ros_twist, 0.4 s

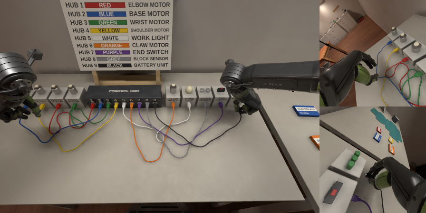R 477 -338 44, 3 0 -100, -7 -100 0, 6, tips 15 37 124, 24 58 125, 6 57 125, -10 42 56, -22 42 51. L 384 427 144, 4 0 -100, 0 -100 0, 23, tips 15 -28 124, 24 -66 125, 6 -66 125, -10 -40 66, -21 -39 60. Base. Head 0 52. Camera 97 1 552, 62 0 -79, 0 -100 0

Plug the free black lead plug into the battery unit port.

right_twist: {linear: {x: 0.033, y: 0.000, z: 0.000}, angular: {x: 0.02, y: 0.02, z: 0.00}}
right_gripper: {position: 0.000}
right_thumb: {thumb_x: 0.000, thumb_y: 0.000, thumb_z: 0.000}
right_index: {index_x: 0.000, index_y: 0.000, index_z: 0.000}
right_middle: {middle_x: 0.000, middle_y: 0.000, middle_z: 0.000}
right_ring: {ring_x: 0.000, ring_y: 0.000, ring_z: 0.000}
right_little: {little_x: 0.000, little_y: 0.000, little_z: 0.000}
left_twist: {linear: {x: 0.000, y: 0.000, z: 0.000}, angular: {x: 0.00, y: 0.00, z: 0.00}}
left_gripper: {position: 0.023}
left_thumb: {thumb_x: 0.000, thumb_y: 0.000, thumb_z: 0.000}
left_index: {index_x: 0.000, index_y: 0.000, index_z: 0.000}
left_middle: {middle_x: 0.000, middle_y: 0.000, middle_z: 0.000}
left_ring: {ring_x: 0.000, ring_y: 0.000, ring_z: 0.000}
left_little: {little_x: 0.000, little_y: 0.000, little_z: 0.000}
cmd_vel: {linear: {x: 0.000, y: 0.000}, angular: {z: 0.000}}
head: {pan: 0.00, tilt: 0.00}
